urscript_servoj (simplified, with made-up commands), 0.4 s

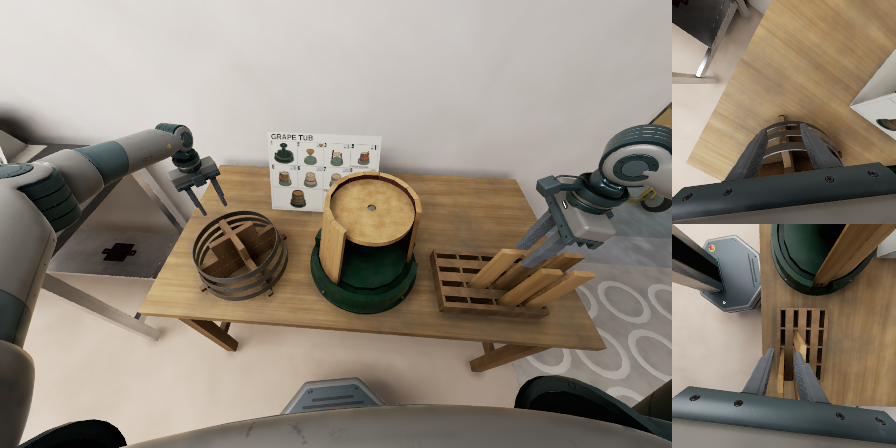R joints 71 87 -74 131 89 -88 -30, 390 -454 304, -1 2 -100, 96 -29 -2, 36. L joints 78 34 -97 53 -88 75 53, 742 364 145, -4 -3 -100, 55 -84 0, 60. Torso joints 787. Base. Head -5 52. Camera 130 -7 785, 62 -5 -79, -8 -100 0
right: servoj([1.2438, 1.5245, -1.2905, 2.2787, 1.5545, -1.5371, -0.5271])
right: rq_move(183)
left: servoj([1.3621, 0.5947, -1.6847, 0.9328, -1.5309, 1.3077, 0.9169])
left: rq_move(135)
set_torso([0.787])
set_base([0.000, 0.000, 0.0000])
set_head([-0.0799, 0.9012])

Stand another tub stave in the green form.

right: servoj([1.1492, 1.6789, -1.3520, 2.1758, 1.4905, -1.3794, -0.9044])
left: servoj([1.3612, 0.5915, -1.6846, 0.9263, -1.5303, 1.3082, 0.9137])
set_base([0.000, 0.000, 0.0003])
